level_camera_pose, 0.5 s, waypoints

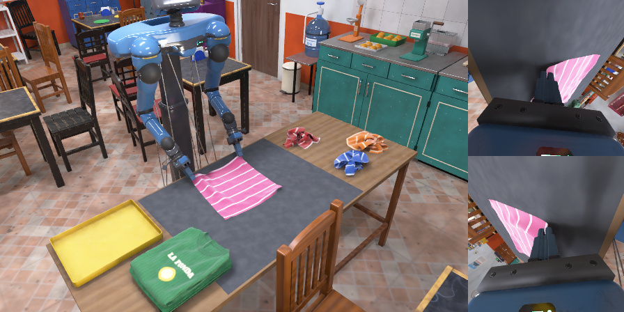R -261 1139 1494, 54 76 -37, -49 64 59, 2. L -5 1139 1708, 28 76 -59, 49 -64 -59, 2. Base. Camera 1981, -2 56 83, 100 3 0
R435785624554576463451564559002 L499785677528576441549436441002 B500500500

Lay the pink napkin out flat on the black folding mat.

R430789629554576463451564559005 L494789683528576441549436441004
